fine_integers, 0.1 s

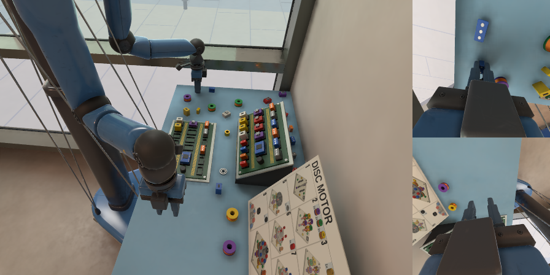R 322 -419 189, 0 0 -100, -100 1 0, 30. L 295 340 23, 0 0 -100, 4 -100 0, 11. Base. Camera 452 -717 761, -8 69 -72, 99 10 0
32236,-41859,18906,22141,-22278,3,3002,29549,33969,2261,-31406,-607,34,1103,0,0,0

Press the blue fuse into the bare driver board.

32247,-41830,18906,22116,-22266,9,3002,29557,33967,2737,-31405,-612,22,0,8,7,-2
